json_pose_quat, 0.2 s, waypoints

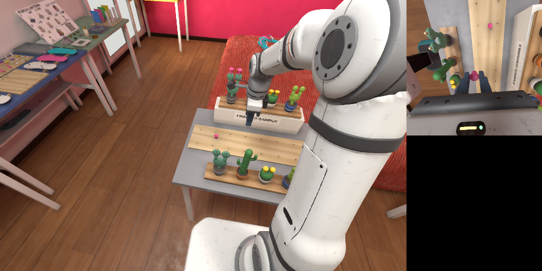R 512 66 256, 0 -1 -100, 100 -5 0, 22. Base. Camera 0 163 752, 63 10 -77, 16 -99 0
{"arm": {"position": [0.512, 0.066, 0.256], "rotation": [0.003, 0.724, 0.690, -0.003], "gripper": 0.022}, "base": [0.000, 0.000, 0.000]}

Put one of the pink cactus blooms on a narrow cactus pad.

{"arm": {"position": [0.449, 0.123, 0.255], "rotation": [0.002, 0.724, 0.690, -0.001], "gripper": 0.017}, "base": [0.001, 0.000, 0.001]}
